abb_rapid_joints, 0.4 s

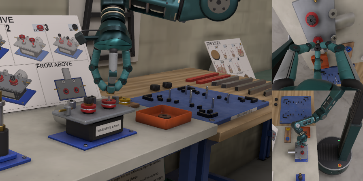R joints -36 28 72 41 -108 85, 393 314 125, 0 0 -100, 78 -62 0, 17, tips 0 -16 152, 15 8 152, -15 9 152. Torso joints 842. Camera -408 1066 356, 67 -71 -21, -72 -70 6
MoveAbsJ [-36.1,28.4,71.9,40.8,-107.8,85.0], vmax, fine, tool0;
g_MoveTo 17.1;
Set_thumb [0.0,-16.4,151.7];
Set_index [14.6,8.4,151.7];
Set_middle [-14.9,8.6,151.7];
Set_torso [841.9];

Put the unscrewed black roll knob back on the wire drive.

MoveAbsJ [-36.3,29.2,69.6,40.5,-107.0,83.3], vmax, fine, tool0;
g_MoveTo 2.4;
Set_thumb [0.0,-0.5,143.9];
Set_index [-5.9,-3.7,139.0];
Set_middle [5.6,-3.5,139.0];
